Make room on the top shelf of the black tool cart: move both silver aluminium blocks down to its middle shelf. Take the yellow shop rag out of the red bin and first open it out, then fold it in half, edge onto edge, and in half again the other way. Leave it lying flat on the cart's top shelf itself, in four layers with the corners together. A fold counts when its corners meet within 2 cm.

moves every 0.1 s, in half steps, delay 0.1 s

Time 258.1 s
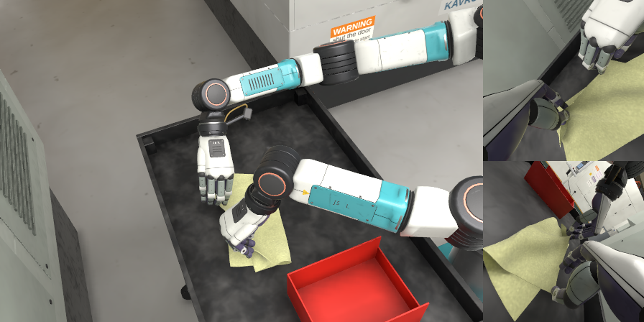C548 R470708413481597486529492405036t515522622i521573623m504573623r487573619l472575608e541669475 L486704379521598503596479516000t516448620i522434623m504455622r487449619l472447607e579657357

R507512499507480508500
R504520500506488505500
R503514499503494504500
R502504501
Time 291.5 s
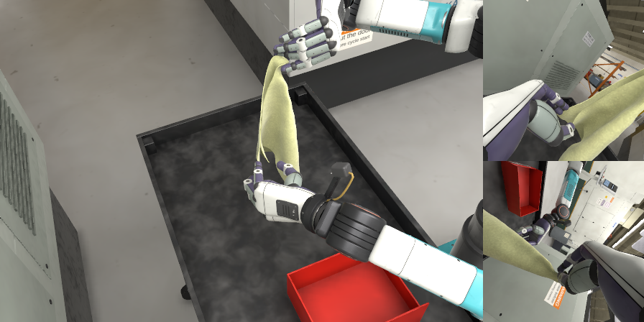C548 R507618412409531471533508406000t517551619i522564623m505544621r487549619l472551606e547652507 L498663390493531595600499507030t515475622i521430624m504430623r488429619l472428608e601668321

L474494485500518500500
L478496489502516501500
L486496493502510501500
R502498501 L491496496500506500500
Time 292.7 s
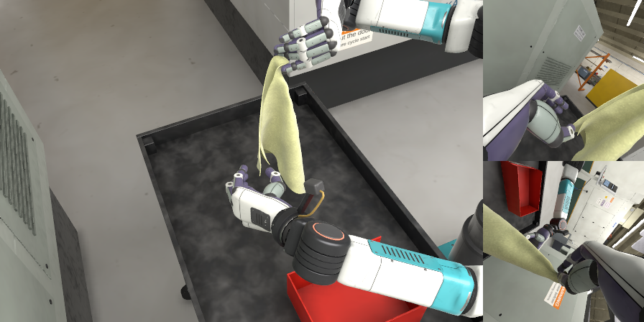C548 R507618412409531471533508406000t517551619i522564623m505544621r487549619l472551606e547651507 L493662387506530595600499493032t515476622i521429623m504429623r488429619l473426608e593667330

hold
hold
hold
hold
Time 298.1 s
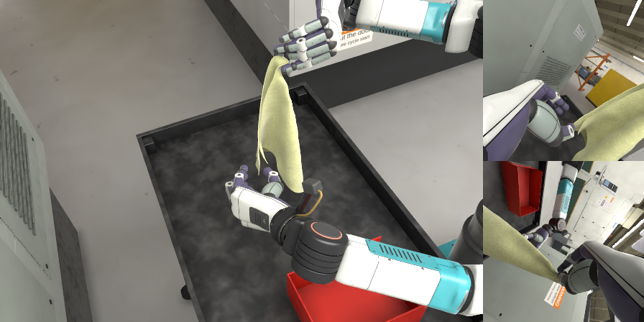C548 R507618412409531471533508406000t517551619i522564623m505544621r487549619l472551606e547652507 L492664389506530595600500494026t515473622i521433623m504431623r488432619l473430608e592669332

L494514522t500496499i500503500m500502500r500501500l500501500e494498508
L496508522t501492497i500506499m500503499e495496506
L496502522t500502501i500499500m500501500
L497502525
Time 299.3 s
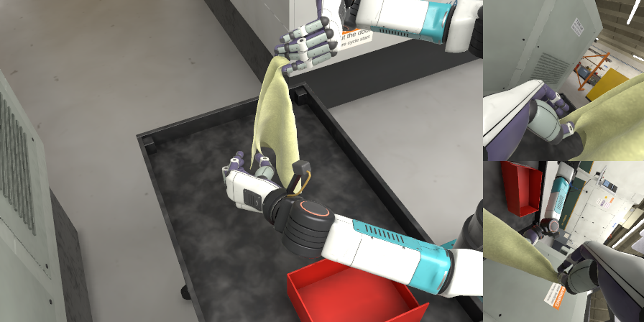C548 R507618411409531471533508406000t517551619i522564623m505544621r487549619l472551606e547652507 L489667401506531595600500494022t515471622i521434623m504434623r488434619l473431608e589669337

hold
hold
hold
hold
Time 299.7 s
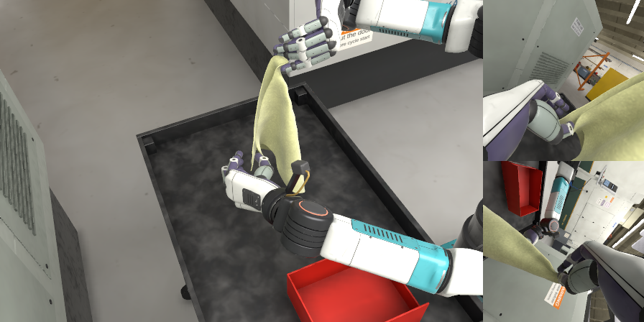C548 R507618412409531471533508406000t517551619i522564623m505544621r487549619l472551606e547652507 L489667401506531595600500493022t515471622i521434623m504434623r488434619l473431608e589669337

R503498499
hold
hold
hold
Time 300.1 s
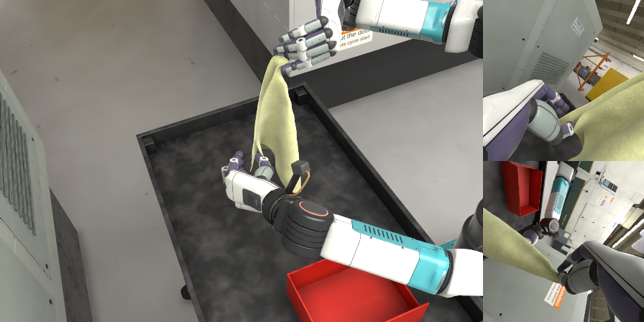C548 R507618412409531471533508406000t517551619i522564623m505544621r487549619l472551606e547651507 L489667401506531595600500494022t515471622i521434623m504434623r488434619l473431608e589669337

hold
hold
hold
hold
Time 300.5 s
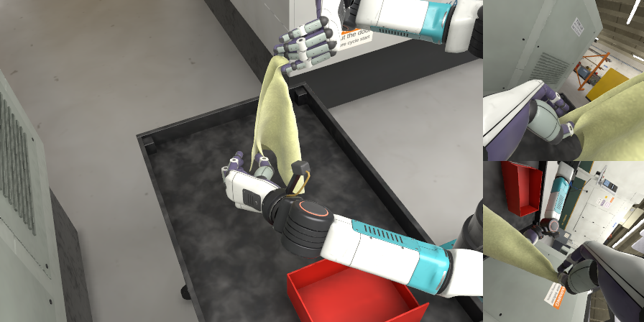C548 R507618412409531471533508406000t517551619i522564623m505544621r487549619l472551606e547651507 L489667401506531595600500494022t515471622i521434623m504434623r488434619l473431608e589670337

hold
hold
hold
hold
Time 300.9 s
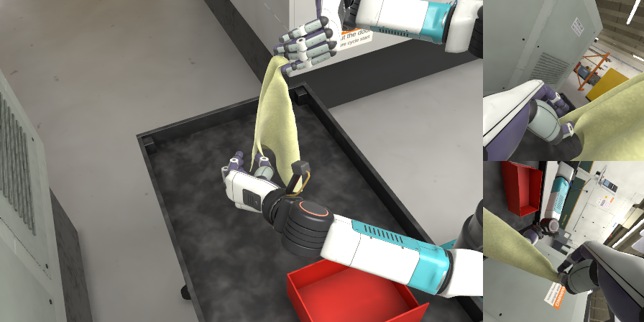C548 R507618412409531471533508406000t517551619i522564623m505544621r487549619l472551606e547651507 L489667401506531595600500494022t515471622i521434623m504434623r488434619l473431608e589670337

hold
hold
hold
hold
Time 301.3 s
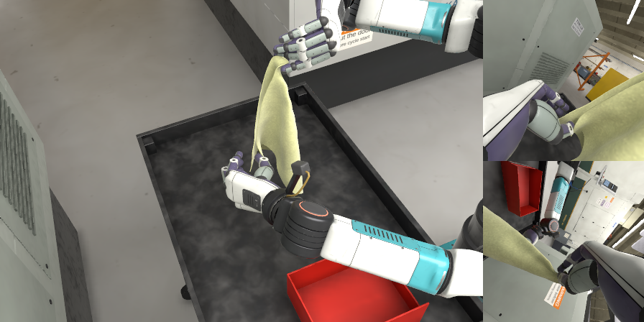C548 R507618411409531471533508406000t517551619i522564623m505544621r487549619l472551606e547651507 L489668401506531595600500493022t515471622i521434623m504434623r488434619l473431608e589670337

hold
L504498500t500498500i500502500m500501500
L507496499t500495500i500505500m500505500r500503500l500504500
L509494500t500494500i500506499m500506500r500504500l500505500
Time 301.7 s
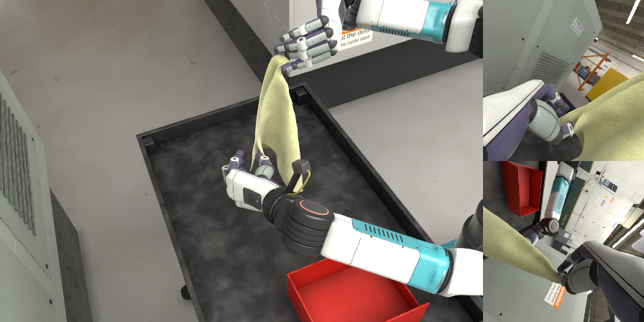C548 R507618412409531471533508406000t517551619i522564623m505544621r487549619l472551606e547651507 L490667401506531595600500494020t515470622i521435623m504434623r488434619l473431608e590670336

L508494502t500494500i500506499m500506500r500504500l500505500
L505496503t500495500m500506500r500504500l500505500
Lt500495500m500506500r500504500l500505500
L502498501t500495500i500503500m500506500r500504500l500505500
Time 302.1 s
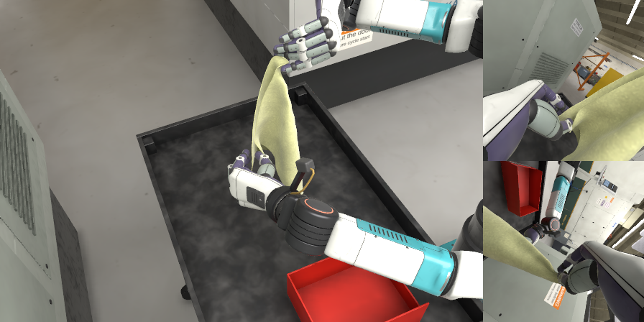C548 R507618411409531471533508406000t517551619i522564623m505544621r487549619l472551606e547651507 L491666401506531595600500494006t515463622i521441622m504442623r488439619l473438608e590670335

Lt500495500i500505499m500506500r500504500l500506499
Lt499495500m500506500r500504500l500506499
Lt499495500i500505499m500506500r500504500
Lt500494499r500504500l500501500
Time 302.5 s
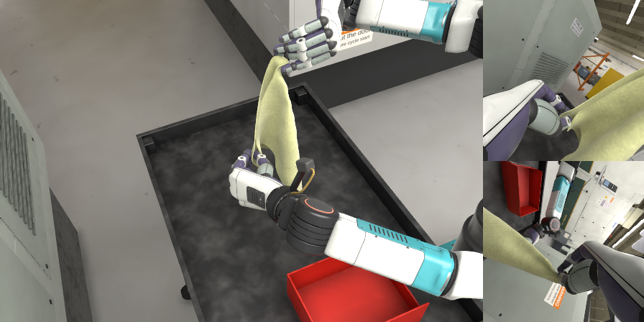C548 R507618411409531471533508406000t517551619i522564623m505544621r487549619l472551606e547651507 L491666401506531595600500494000t515459623i521445621m504449624r488444619l472445607e590670335

Lt500496499i500505499r500504500
Lt500497498i500505498r500504500l500501500
Lr500505500l500504499
Lt500493497i499502499m500503498
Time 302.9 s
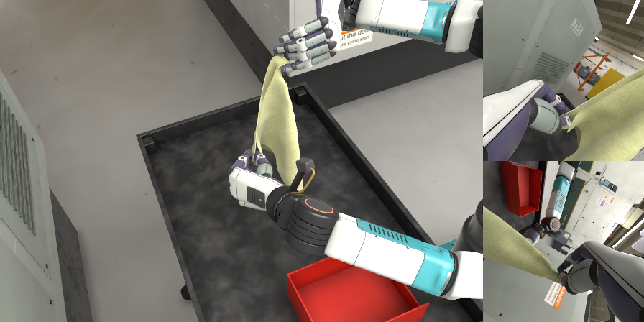C548 R507618411409531471533508406000t517551619i522564623m505544621r487549619l472551606e547651507 L491666401506531595600500494000t515460624i522447621m504450624r488449619l472446607e590670335

Lt501485494i499505498m501505497l500503499
Lt503477490i499509497m501507496
Lt503475488i499512496m501508496
hold
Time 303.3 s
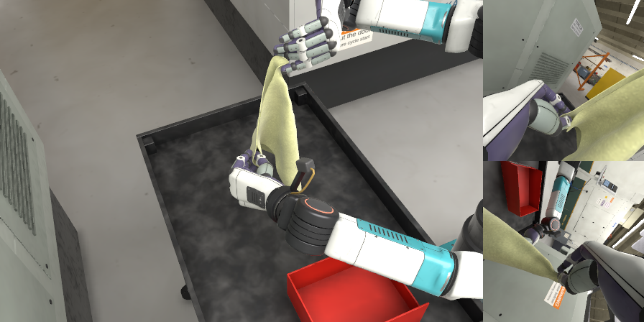C548 R507618412409531471533508406000t517551619i522564623m505544621r487549619l472551606e547651507 L491666401506531595600500494000t515458623i522447621m504451624r488452619l472450606e590670335

hold
Lt503476488
hold
hold
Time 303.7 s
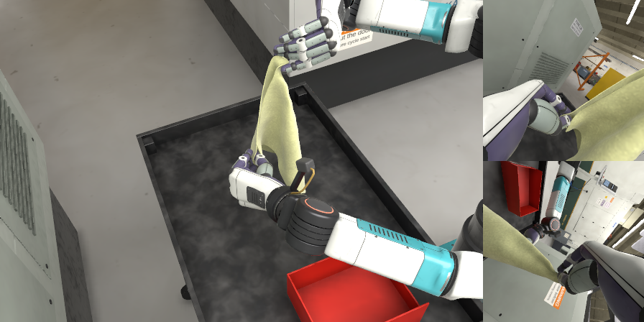C548 R507618412409531471533508406000t517551619i522564623m505544621r487549619l472551606e547651507 L491666401506531595600500494000t515458623i522447621m503452623r488452619l472450606e590670335

hold
hold
hold
hold
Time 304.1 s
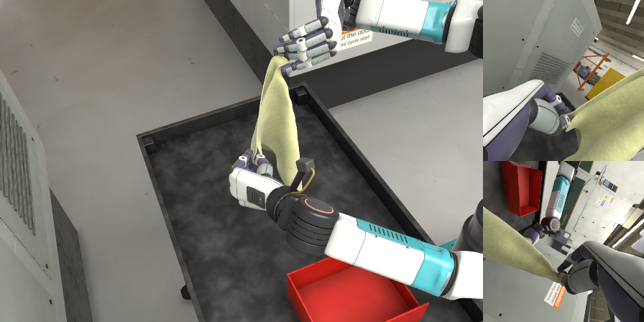C548 R507618412409531471533508406000t517551619i522564623m505544621r487549619l472551606e547651507 L491666401506531595600500494000t515458623i522447621m503452623r488452619l472450606e590670335

hold
hold
hold
hold
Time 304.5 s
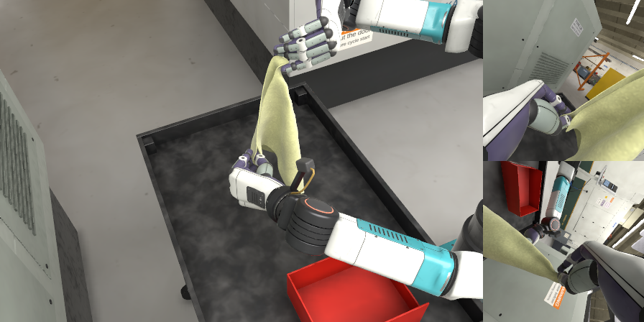C548 R507618412409531471533508406000t517551619i522564623m505544621r487549619l472551606e547651507 L491666401506531595600500494000t515458623i522447621m503452623r488452619l472450606e590670335

hold
hold
hold
hold
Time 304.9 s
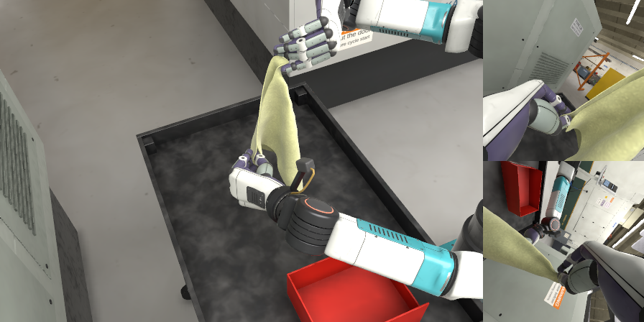C548 R507618412409531471533508406000t517551619i522564623m505544621r487549619l472551606e547651507 L491666401506531595600500494000t515458623i522447621m503452623r488452619l472450606e590670335

hold
hold
hold
hold
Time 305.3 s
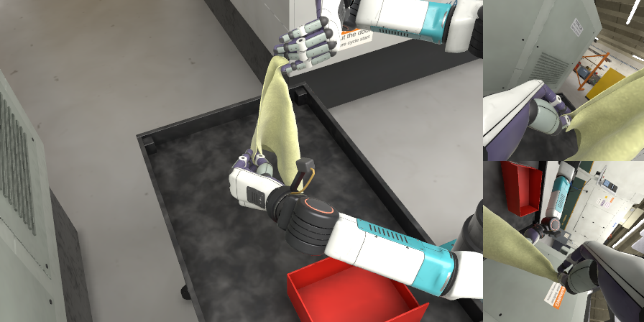C548 R507618412409531471533508406000t517551619i522564623m505544621r487549619l472551606e547651507 L491666401506531595600500494000t515458623i522447621m503452623r488452619l472450606e590670335

hold
hold
hold
hold
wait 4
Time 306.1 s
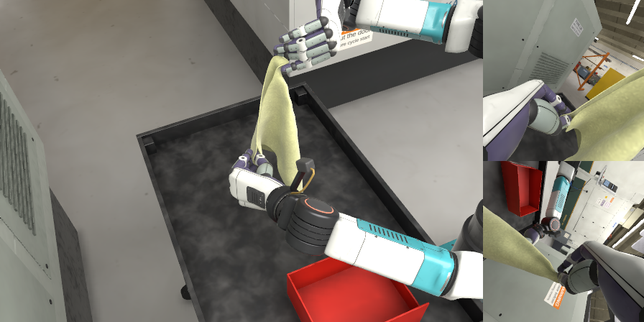C548 R507618412409531471533508406000t517551619i522564623m505544621r487549619l472551606e547651507 L491666401506531595600500494000t515458623i522447621m503452623r488452619l472450606e590670335

hold
R505502507499502497500 L509494500494498499500
R509502513497506492500 L516488499487498498500
R511504519495508487500 L521484497485496499500
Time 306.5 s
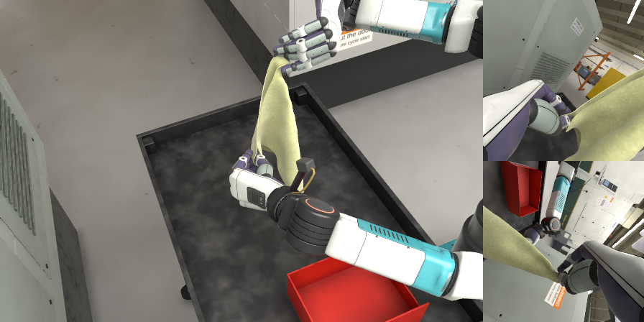C548 R508618412410532472532507406000t517551619i522564623m505544621r487549619l472551606e548651508 L492666401505534594600499495000t515458623i522447621m503452623r488452619l472450606e591667333

R510508525494510481500 L523484498480494499500
R512512530493512479500 L531478495475494497500
R516512535492514476500 L538472494470494497500
R517512537492516471500e515494528 L541470493469492496500e523422467
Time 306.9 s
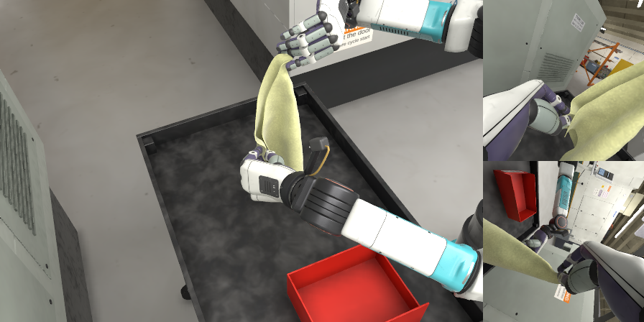C548 R510621418413544477524498403000t517551619i522564623m505544621r487549619l472551606e550652512 L498662400502549587600497499000t515458623i522447621m503452623r488452619l472450606e595657325

R516514537490518471500 L544472492468490498500e526418470
R516516535490518471500 L546472493468490498500
R515518534490518471500i499493499 L545474495468490498500
R511518532487518471500 L542476496468490498500
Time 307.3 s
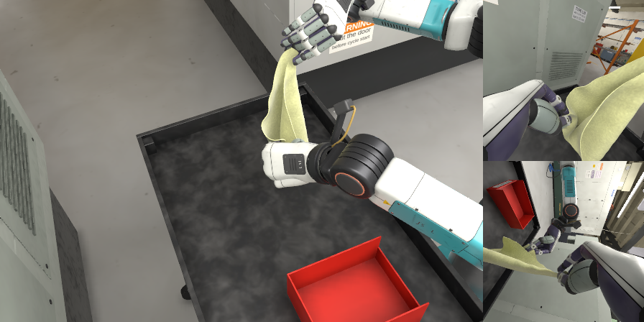C548 R514625427423561484509486401000t517551619i522564623m505544621r487549619l472551606e553651518 L507657398497568573600496508000t515457623i522447621m503452623r488452619l472450606e601640320

R512520530486520473500 L542478496469490500500
R511522528487522476500 L543478499470490503500
R508522524487522476500 L542480501470488503500
R507524521485522475500 L540484500470486501500e516444508
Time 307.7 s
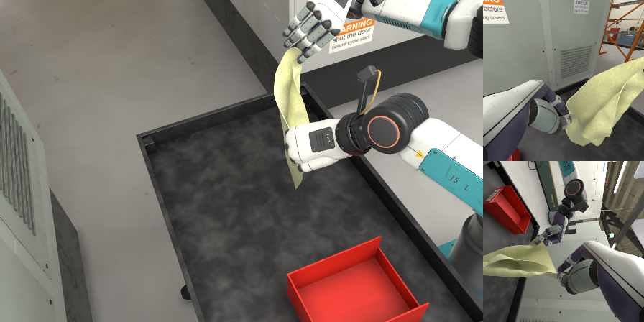C548 R516630433434574489490476403000t517550620i521564623m505544621r487549619l472551606e557653523 L516653397491583555599500517000t515457623i522447621m503453623r488452619l472450606e605627319

R507524521485522477500 L539486501471488504500e514444513
R506524521486524480500 L539486501473488505500
R506524516486524480500 L540486504473486505500
R502528514484524479500 L540490504472486507500
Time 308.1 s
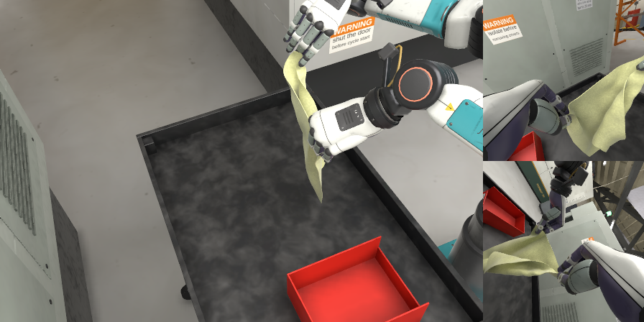C548 R518636438446584490468469410000t517550620i521564623m505544621r487549619l472551606e561654528 L524650396483592534596507526000t515457623i522447621m503453623r488452619l472450606e608616322

R502528514484524479500 L538492505472488507500
R503528512485526481500 L538492505474488507500
R502528510485526481500 L538494505476486508500
R500530509485526481500 L537496507475486510500
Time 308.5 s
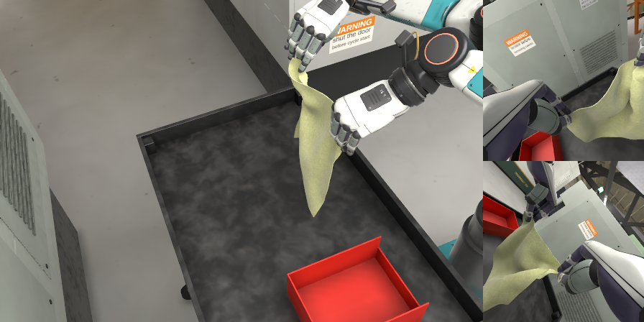C548 R519643441458590489447465423000t517550620i521564623m505544621r487549619l472551606e564656531 L532649396475596513592519533000t515457623i522447621m503453623r488452619l472450606e609608327

R500528509486526484500 L535496506475486510500e503458535
R500528509487524485500 L533496505478488509500
R501524507487520485500 L530496506480490508500
R500520504490518488500 L524498505484490506500
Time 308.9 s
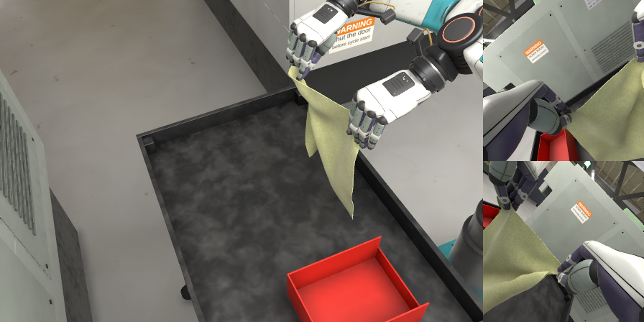C548 R519650442467593485429466439000t517550620i521564623m505544621r487549619l472551606e566657534 L539648396467594493587533538000t515457623i522447621m503453623r488452619l472450606e610600334

R502514505493516492500 L522498506487492505500
R499512502495510493500 L514500503491496505500
R498508499495506496500 L509500500494496504500
L505498498
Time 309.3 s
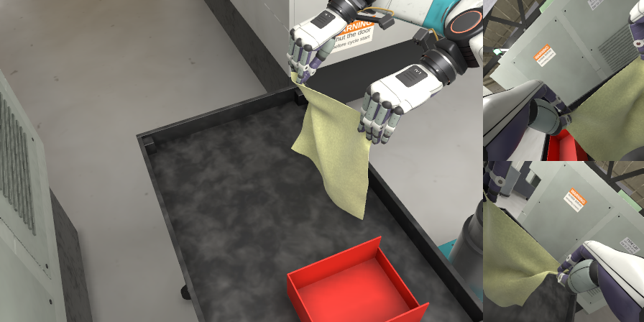C548 R519653443472594483421467448000t517550620i521563623m505544621r487549619l472551606e567658534 L543648397464592484583539539000t515457623i522447621m503453623r488452619l472450606e609597339

R500500500
hold
hold
R503498504
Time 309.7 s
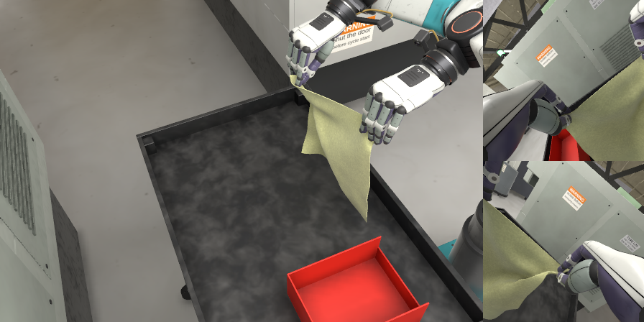C548 R519653443472594483421467449000t517550620i521563623m505544621r487549619l472551606e567658534 L544648397464592482583540539000t515457623i522447621m503453623r488452619l472450606e609597339

hold
R502498501
hold
L502500501
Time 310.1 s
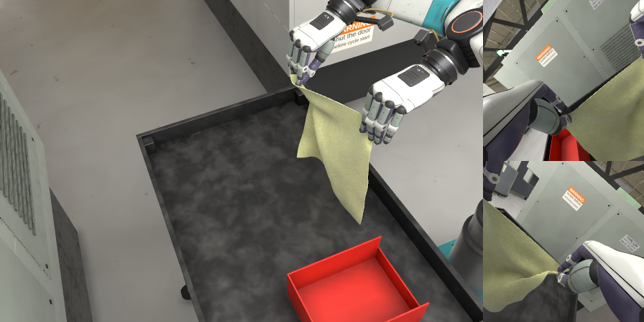C548 R519653443472594483421467449000t517550620i521563623m505544621r487549619l472551606e567658534 L544648397464592482583540539000t515457623i522447621m503453623r488452619l472450606e609597339

hold
hold
R500500500
hold
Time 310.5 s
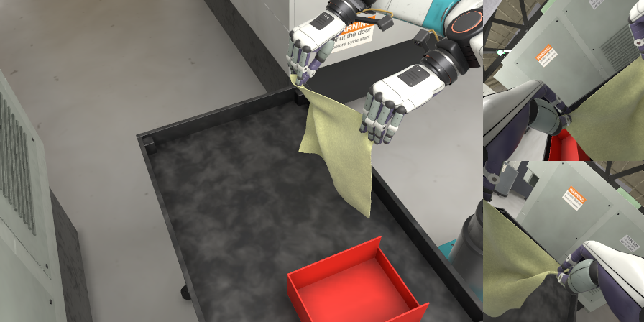C548 R519653443472594483421467449000t517550620i521563623m505544621r487549619l472551606e567658534 L544648397464592482583540539000t515457623i522447621m503453623r488452619l472450606e609597339

hold
hold
hold
hold
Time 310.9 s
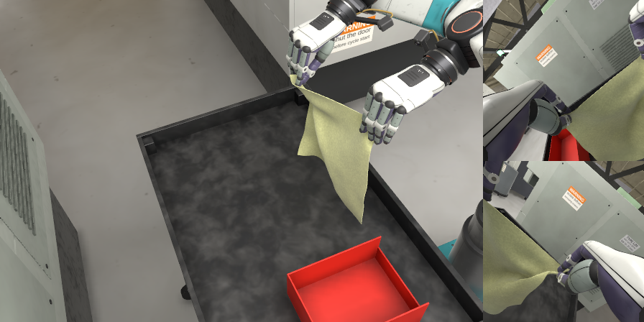C548 R519653443472594483421467449000t517550620i521563623m505544621r487549619l472551606e567658534 L544648397464592482583540539000t515457623i522447621m503453623r488452619l472450606e609597339

hold
hold
hold
hold
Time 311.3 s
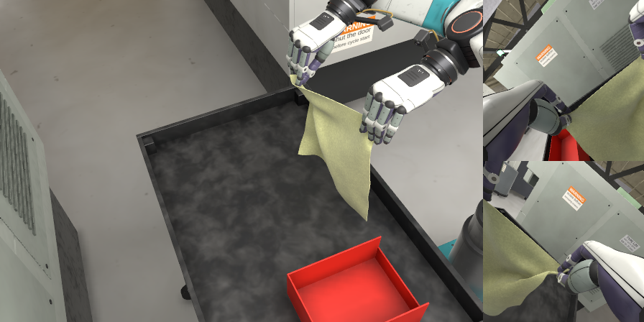C548 R519653443472594483421467449000t517550620i521563623m505544621r487549619l472551606e567658534 L544648397464592482583540539000t515457623i522447621m503453623r488452619l472450606e609597339

hold
hold
hold
hold
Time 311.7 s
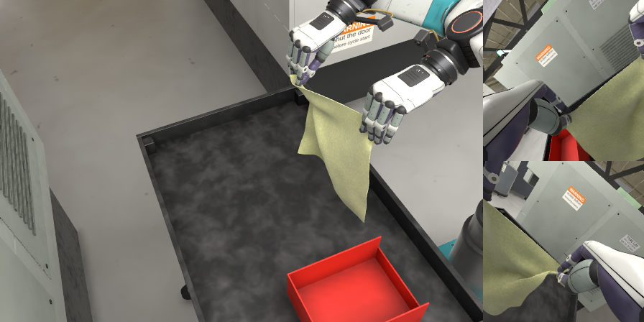C548 R519653443472594483421467449000t517550620i521563623m505544621r487549619l472551606e567658534 L544648397464592482583540539000t515457623i522447621m503453623r488452619l472450606e609597339

hold
hold
hold
hold
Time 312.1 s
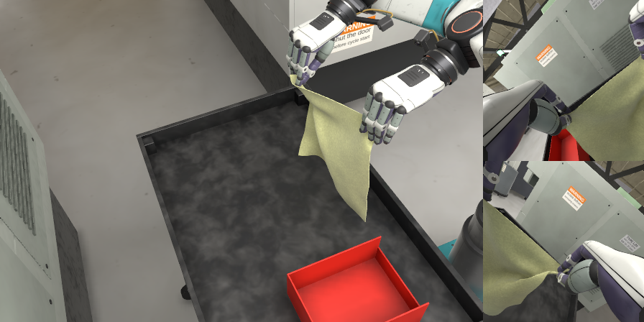C548 R519653443472594483421467449000t517550620i521563623m505544621r487549619l472551606e567658534 L544648397464592482583540539000t515457623i522447621m503453623r488452619l472450606e609597339

hold
hold
R502498501498502499500 L500498500
R504500500495502496500 L498494499496504498500
R508502497494502490500 L496488500491506496500
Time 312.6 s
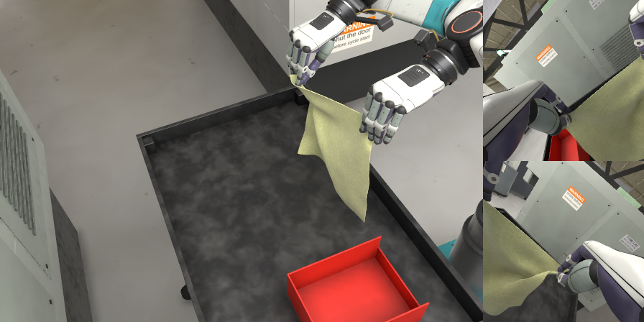C548 R519653443473594482420467450000t517550620i521563623m505544621r487549619l472551606e567658534 L544648397464592482583540539000t515457623i522447621m503453623r488452619l472450606e609597339

R512504497491504487500 L493484501486510493500
R517506497488504483500 L490482502484514492500
R520508496484504479500 L488478501480516490500
R521508494481506475500e514494513 L485474499477518489500e508484511
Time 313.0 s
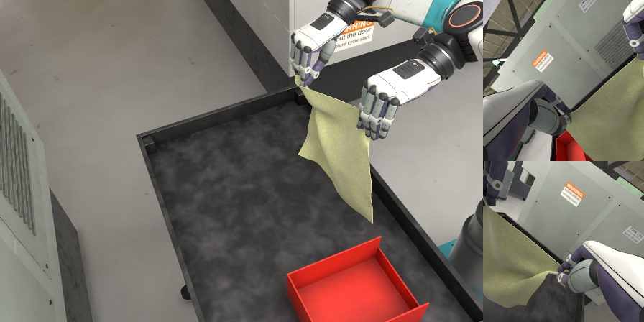C548 R522655442483595475415473454000t517550620i521563623m505544621r487549619l472551606e568658535 L542644397467591475588539527000t515457622i522447621m503453623r488452619l472450606e610595340

R523508494480508472500 L482470500473520487500
R524508492478508472500 L481468502471520486500
R523508489478506472500 L481468502471520486500
R521508488477506473500 L480466504470522488500
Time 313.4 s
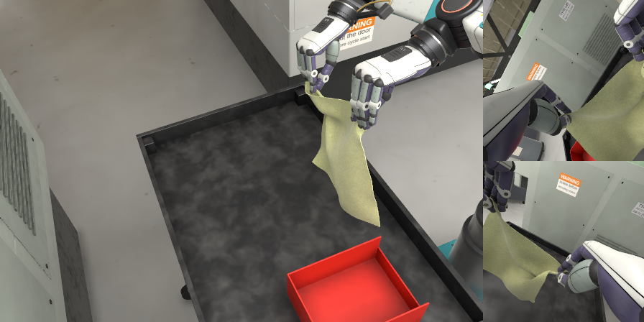C548 R528657440501592460409485463000t517550620i521563623m505544621r487549619l472551606e571657538 L538638396472588461594532506000t515457622i522447621m503453623r488452619l472450606e611592343

R518508486477508473500 L477468506469522487500
R517508484479508474500 L474470507469520485500
R515506483479506474500 L474470507469520485500
R514504480478506476500 L474470507469520487500e496488531
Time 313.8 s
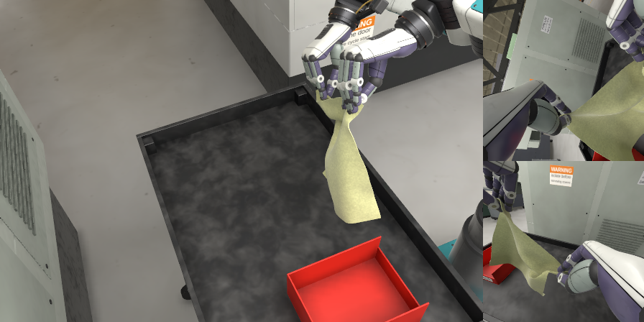C548 R532658436516582445405498469000t517550620i521563623m505544621r487549619l472551606e573658539 L532631397474580445597520484000t515457622i522447621m503453623r488452619l472450606e609590348

R512504475480506477500 L473468509469518487500
R509504473479506479500 L473468509469518487500
R504504469479506479500 L471470508469518487500
R505500467481506480500 L471470510469518487500
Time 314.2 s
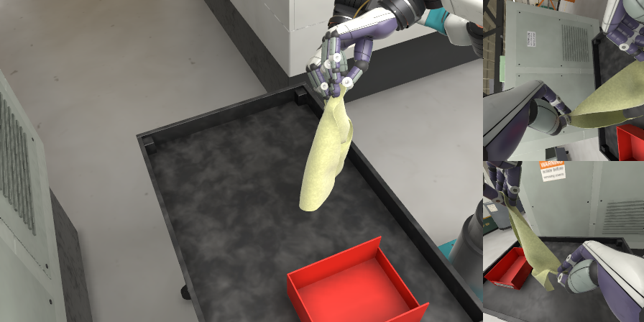C548 R535659430527568432404511473000t517550620i521563623m505544621r487549619l472551606e572660538 L526623399473567431594504467000t515457622i522447621m503452623r488452619l472450606e607589356

R505500467482504482500 L471472513470516488500
R503500470483504485500 L474474512474514490500
R501500476486504487500 L478478509477512493500
R501500480487504489500 L483482507480510495500
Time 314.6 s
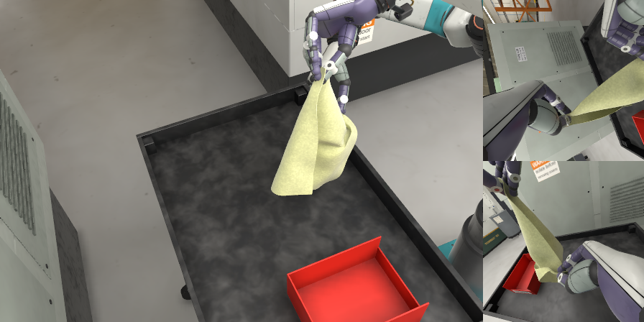C548 R536658422532555423405520474000t517550620i521563623m505544621r487549619l472551606e570664536 L519617401470554421590487457000t514457622i522447621m503452623r488452619l472450606e604589364

R502500483490504493500 L488486505487508496500
R503498488494502495500 L492490503491506496500
Rt499496500i499497499m499508501r500506501l499505501 L496494500495504497500
R501500498t498482502i500504500m499517503r500514501l499513502
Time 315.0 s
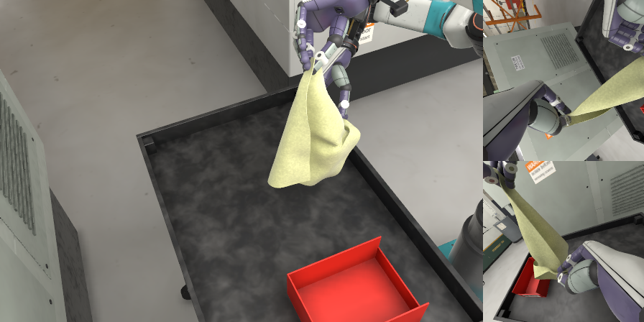C548 R536658419534548419406524475000t517550620i521563623m505544621r487550619l472551607e569666535 L516614401468547418586479454000t514457622i523447621m503452623r488452619l472450606e603589366

Rt498475502i500510500m499525502r500521500l500520501
Rt498475502i500511500r501515500l501517500 L502498501
R500500500t500486501i500506500m501511499r501507499
R500500500t500494500m501507500r500505499l501506499
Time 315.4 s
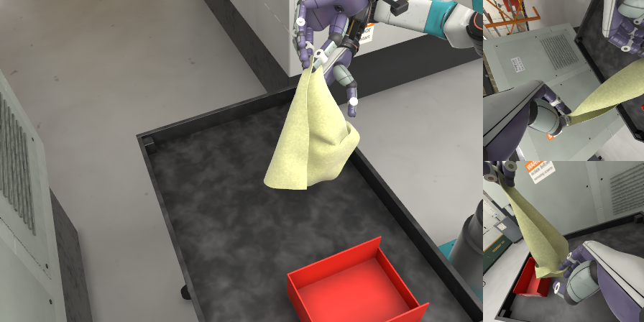C548 R536658419534548419406524475030t515525622i521573623m503568623r488569620l472571608e569666535 L517614402468547418586479454000t514457622i523447621m503452623r488452619l472450606e603589366

hold
Rm500503500
hold
hold
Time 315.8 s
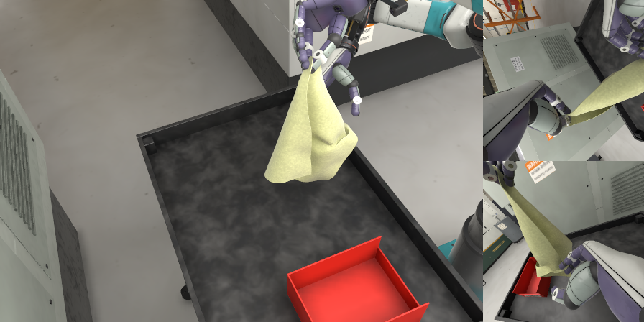C548 R536658419534548419406524475036t515522622i521573623m504573623r487573619l472576608e569666534 L516614402468547418586479454000t514457622i523447621m503452623r488452619l472450606e603589366

hold
L502500501
hold
R502498501
